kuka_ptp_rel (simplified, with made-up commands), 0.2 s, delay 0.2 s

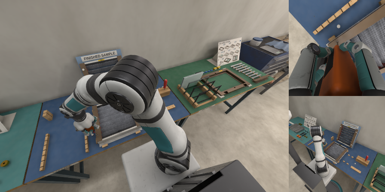R joints -46 21 112 -1 44 137, 406 359 191, 4 3 -100, 0 -100 -3, 39, tips 0 -27 146, 29 -17 147, 20 20 144, -7 27 143, -19 3 142. Torso joints 753. Base. Camera 11 157 845, 59 -26 -76, -40 -92 0

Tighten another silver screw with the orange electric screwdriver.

PTP_REL {A1 0.03, A2 0.04, A3 0.06, A4 0.00, A5 -0.10, A6 -0.03}
GRIP(24.2)
